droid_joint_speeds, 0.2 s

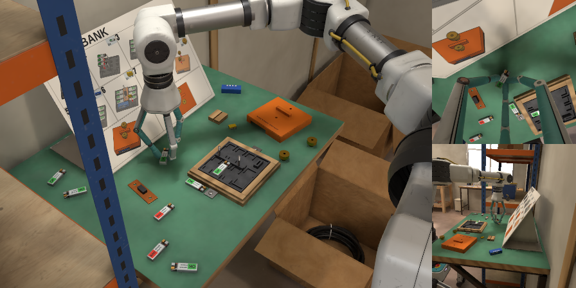R joints 106 40 -100 86 -83 86 18, 601 -152 876, 0 0 -100, -89 -45 0, 11, tips 0 -17 199, 6 8 198, -6 8 197. Torso joints 257. Camera 94 429 1582, 40 -63 -66, -85 -53 -1

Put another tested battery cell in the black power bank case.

[0.07, -0.01, 0.04, -0.04, 0.05, 0.09, -0.02, 1.00, 0.000, 0.000, 0.000, 0.000, 0.000, 0.000, 0.000, 0.000, 0.000, 0.000]
